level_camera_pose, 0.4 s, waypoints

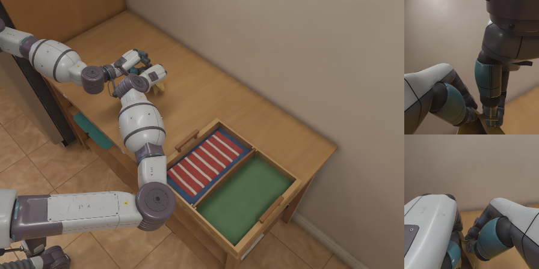R -226 977 1014, -25 76 60, 86 -11 49, 0, tips 20 51 152, 30 69 157, 7 54 151. L -240 950 1049, 50 71 50, -49 71 -51, 0, tips 17 -46 154, 26 -63 155, 5 -62 155. Base. Camera 1114, -1 81 59, 100 1 0
R443744503475576560586489549000t500500500i500500500m500500500 L440738512550571550451571449000t500500500i500500500m500500500 B500500500

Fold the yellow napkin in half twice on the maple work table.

R443740503481583553585487550000t505528487i499472488m500497499 L440734513556570545457571444000t507472490i502519493m501509495
